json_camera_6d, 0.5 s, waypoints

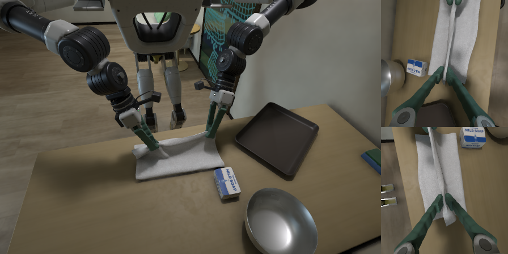R -126 61 616, 35 74 58, 24 52 -82, 4. L 69 25 658, -26 93 25, -23 -31 92, 2. Camera 1429, 7 -68 -73
{"right": {"position": [-0.126, 0.061, 0.616], "rotation": [0.903, -0.429, -0.005, 0.244, 0.524, -0.816], "gripper": 0.004}, "left": {"position": [0.069, 0.025, 0.658], "rotation": [-0.938, -0.178, -0.297, -0.233, -0.309, 0.922], "gripper": 0.002}}

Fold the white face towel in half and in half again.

{"right": {"position": [-0.132, 0.070, 0.651], "rotation": [0.899, -0.439, 0.006, 0.242, 0.484, -0.841], "gripper": 0.001}, "left": {"position": [0.062, 0.041, 0.695], "rotation": [-0.939, -0.181, -0.292, -0.233, -0.289, 0.929], "gripper": 0.001}}
